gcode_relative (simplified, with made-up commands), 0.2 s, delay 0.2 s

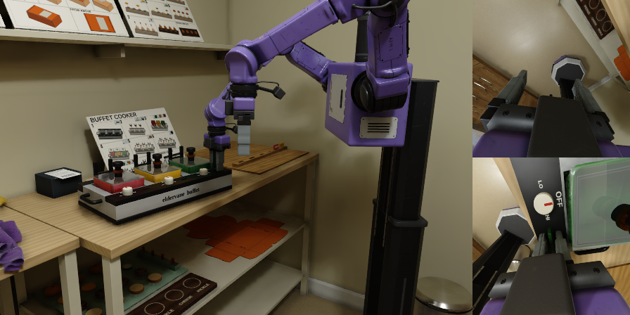R 533 -106 96, 0 -1 -100, 73 -68 0, 20. L 441 341 271, 0 0 -100, 0 -100 0, 94. Base. Camera 455 1291 472, 0 -97 -24, -100 -1 1

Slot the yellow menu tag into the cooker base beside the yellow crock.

T1 G91 G1 X-9.7 Y-21.9 Z15.2 A0.2 B0.1 C-2.0 S19.8
